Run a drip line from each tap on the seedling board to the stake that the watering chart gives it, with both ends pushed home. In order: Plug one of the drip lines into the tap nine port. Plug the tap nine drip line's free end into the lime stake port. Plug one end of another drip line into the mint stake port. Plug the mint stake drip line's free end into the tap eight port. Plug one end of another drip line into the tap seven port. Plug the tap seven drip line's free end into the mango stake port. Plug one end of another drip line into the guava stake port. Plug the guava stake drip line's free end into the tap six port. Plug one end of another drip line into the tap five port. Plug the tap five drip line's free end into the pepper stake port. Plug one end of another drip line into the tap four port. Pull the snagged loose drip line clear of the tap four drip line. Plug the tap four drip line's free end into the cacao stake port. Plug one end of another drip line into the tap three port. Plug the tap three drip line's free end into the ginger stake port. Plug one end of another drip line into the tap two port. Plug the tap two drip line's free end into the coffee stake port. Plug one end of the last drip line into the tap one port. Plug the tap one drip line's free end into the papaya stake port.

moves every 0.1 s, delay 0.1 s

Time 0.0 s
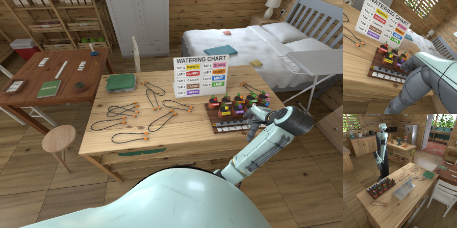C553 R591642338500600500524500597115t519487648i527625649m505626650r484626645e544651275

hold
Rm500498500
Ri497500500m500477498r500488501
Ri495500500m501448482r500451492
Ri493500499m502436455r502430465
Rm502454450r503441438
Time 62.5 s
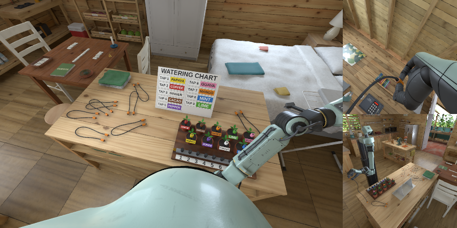C553 R661584317595531496531406512001t523541629i524568631m508554576r487552567e544652274

hold
hold
hold
Rt501508496
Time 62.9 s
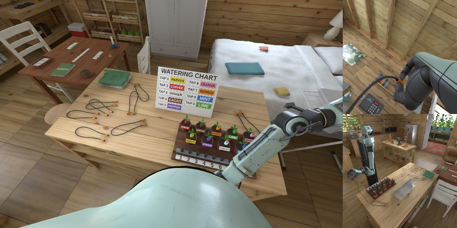C553 R661584317595531496531406512001t523541629i524568631m508554576r487552567e544652274

hold
hold
hold
hold
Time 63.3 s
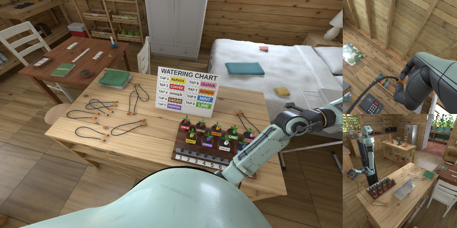C553 R661584317595531496531406512001t522541629i524568631m508554576r487552567e544652274

hold
hold
R498504499502501500500
R496509498504502500500
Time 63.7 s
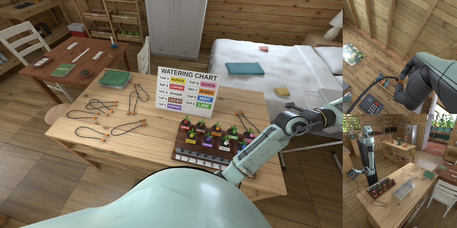C553 R661584317595531496531406512001t522541629i524568631m508554576r487552567e544652274

R495516497505503500500
R495521496507504501500
R494527494509505501500
R492530494510506501500i502492495
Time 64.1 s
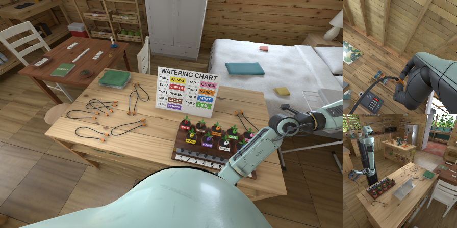C553 R659591316595532494532405503001t522541629i524568631m508554576r487552567e540654273

R491531494511507501500
R490529492512507501500t501510496i502490495
R489528491512507502500t502512495i502489494
R488525489511508503500t502513494i502488493
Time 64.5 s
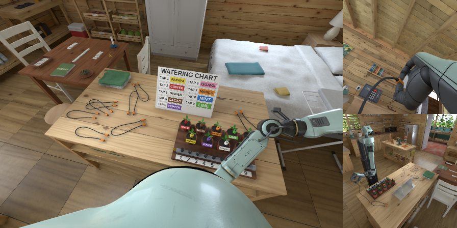C553 R655605312594534491532407483001t522541629i525568631m508554576r487552567e533658271

R486522489511508503500t502515493i502486492
R485519490511508503500t502516492i502485491
R486519489511508503500t503516492
R486519489511508504500
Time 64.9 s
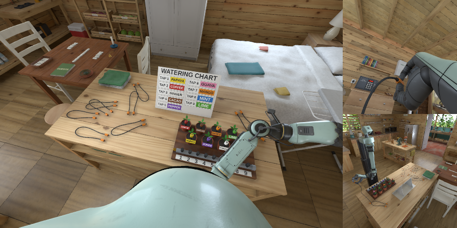C553 R648615307591539487532413464001t521541629i525568631m508554576r487552567e529659270

R486519489512508504500
R485518489512508503500
R485518490511508503500
R485518490511508504500
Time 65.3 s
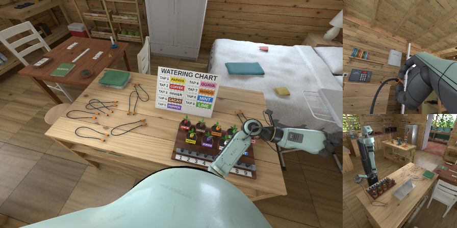C553 R642624302588545485531422445000t521542628i528568631m508554576r487552567e526660269

R486518490511507504500
R486518490512506504500
R485519491512505504500
R483519494512503504500
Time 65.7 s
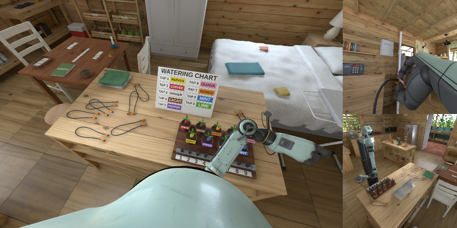C553 R635632297584552485527435429000t521542628i528568631m508554576r487552567e524661268

R482517498513500503500
R482515501513497502500
R482516502512495502500t505513494i500486491
R482516502512494502500t505509496i499490494m500500499
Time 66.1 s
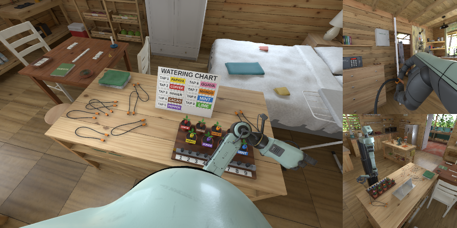C553 R627641297582557496530451418000t521542628i528568631m508554576r487552567e519663264

R483515504512493502500t504507498i499493496
R484514505512493501500t503508497
R483515506512493501500
R482515506511493501500m500500501
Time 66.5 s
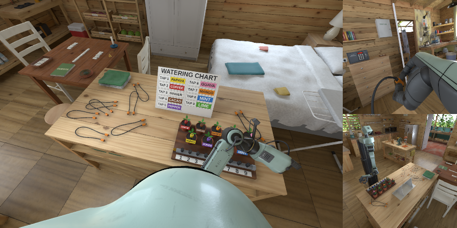C553 R619648299580558515539467414001t523540629i524568631m508554575r487552567e511666256

R482515505511493501500
R483516505512493501500
R484516505512492501500
R484517505512492501500
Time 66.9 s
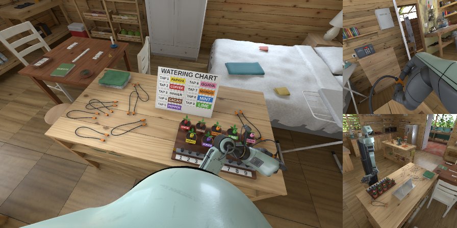C553 R611655303577554533549483414001t524540629i524568631m508554576r487552567e503667247

R483521506511493501500
R484526506510494501500
R488531504508495501500
R493533502505496500500
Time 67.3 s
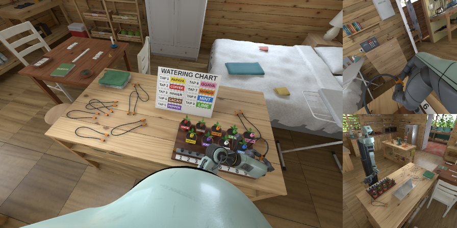C553 R604664306572548550558498418001t524540629i524568631m508554576r487552567e496667237

R497530500503498500500t500508496
R499524500t500509496
R499518500500499501500t500508496
R499512500
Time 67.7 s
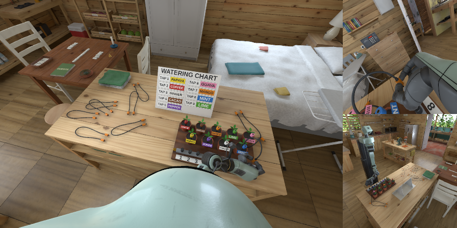C553 R602677307571545555560503420001t523540629i524568631m508554576r487552567e492667231

R499506500
Rt501508497
hold
hold
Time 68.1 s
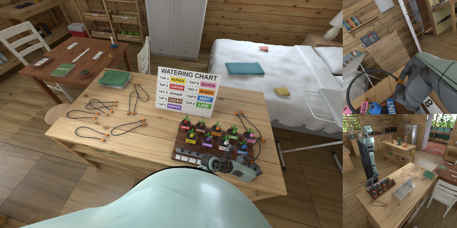C553 R602680307570546555561503421001t523540629i524568631m508554576r487552567e491666231

R500501500501501499500
R500503500502501498500
R500505500502501497500
R500506499502501497500
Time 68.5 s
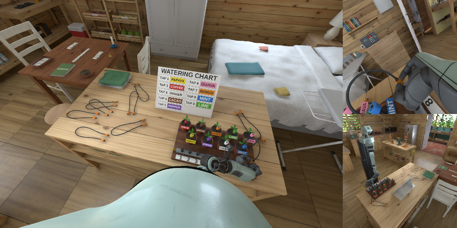C553 R602681307571543555560503420001t523540629i524568631m508554576r487552567e491666230

R500506499503501496500
R500506499503502496500
R500505500502502497500
R500504500501501498500
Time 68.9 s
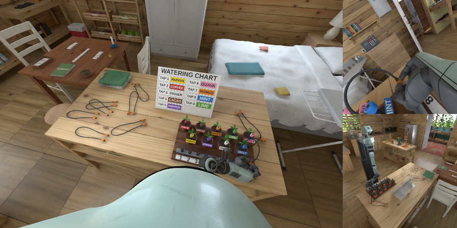C553 R602683306575537555558503419001t523540629i524568631m508554576r487552567e491666230

hold
hold
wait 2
R500501500
R500502500
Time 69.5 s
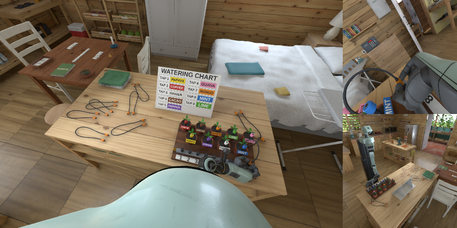C553 R602684306576536555558503419001t523540629i524568631m508554576r487552567e491666230

R500502500500499501500
hold
R499501500500500500500
hold
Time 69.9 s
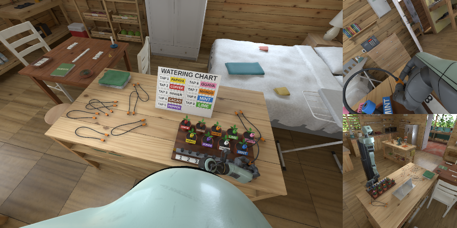C553 R602685307575536556559503419001t523540629i524568631m508554576r487552567e491666230

R500501500
R500502500t501509496i502491495
Rt500511495i502490494
Rt501513494i503488493
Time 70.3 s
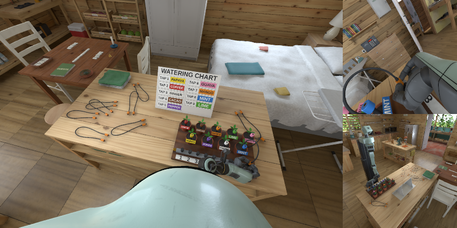C553 R602685306575536556559503419001t523541629i524568631m508554576r487552567e491666230

R500502500t501514493i503487492
Rt501516492i502485491
R500502500
R501499499
